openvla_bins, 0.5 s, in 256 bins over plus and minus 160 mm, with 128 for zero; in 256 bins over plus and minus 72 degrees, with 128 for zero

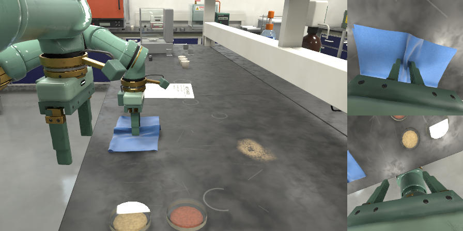R -168 46 485, -1 92 38, -5 38 -92, 90. L -110 39 821, -1 92 38, 3 38 -92, 25. Camera 363, 1 -92 -38

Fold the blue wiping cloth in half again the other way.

128 128 128 128 128 128 210 128 128 128 128 128 128 14
